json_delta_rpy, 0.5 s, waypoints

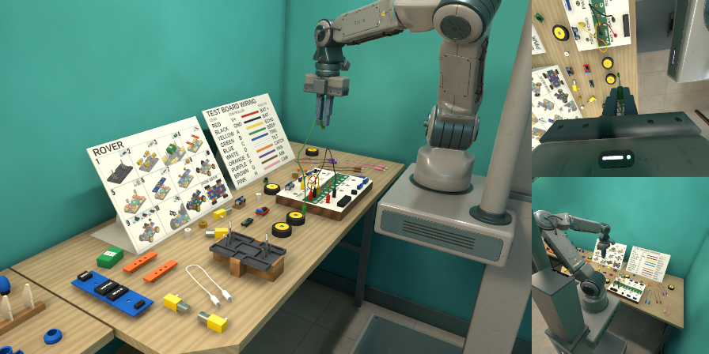R 366 137 324, 0 5 -100, -100 4 0, 10. Base. Camera -73 1168 609, 47 -80 -38, -85 -52 2

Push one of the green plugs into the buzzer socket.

{"arm": {"position": {"x": -26.3, "y": -27.6, "z": -1.9}, "rotation": {"roll": 3.5, "pitch": 0.0, "yaw": -7.4}, "grip": 0.00}, "base": {"forward": -0.1, "left": 0.0, "turn_left": 0.0}}
